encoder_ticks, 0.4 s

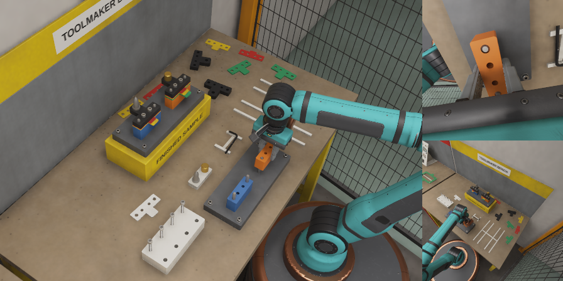R joints -5 -33 128 0 84 104, 328 24 84, 0 0 -100, 99 -15 0, 31. Camera 147 1043 1292, 22 -62 -76, -91 -41 7
1992,1676,3507,2050,3008,3229,31

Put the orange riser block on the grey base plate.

1994,1676,3517,2050,2997,3227,0
